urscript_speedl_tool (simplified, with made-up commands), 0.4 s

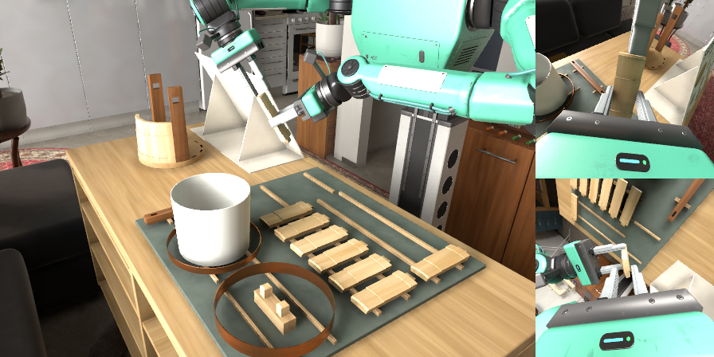R -20 267 980, 50 85 -16, -80 53 28, 24. L 24 333 962, -80 53 27, 32 0 95, 41. Base. Camera 541, 0 45 89, 100 0 0

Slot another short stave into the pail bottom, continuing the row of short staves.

right: speedl(in_tool([0.007, 0.001, 0.049, 0.01, 0.01, -0.01]), a=5)
right: rq_move(199)
left: speedl(in_tool([0.000, 0.000, 0.000, 0.00, 0.00, 0.00]), a=5)
left: rq_move(183)
set_base([0.000, 0.000, 0.000])
